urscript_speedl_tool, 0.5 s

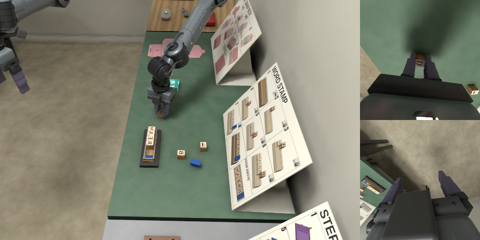R -514 531 672, 0 100 0, -89 0 45, 94. L -63 767 797, 0 100 0, 91 0 -41, 25. Base. Camera 1552, 1 71 70, 100 -1 0

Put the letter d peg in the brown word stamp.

speedl(in_tool([0.000, 0.000, 0.000, 0.00, 0.00, 0.00]), a=5) # right
rq_move(0) # right
speedl(in_tool([-0.006, 0.001, -0.062, 0.00, 0.00, 0.08]), a=5) # left
rq_move(255) # left
set_base([0.000, 0.000, 0.000])
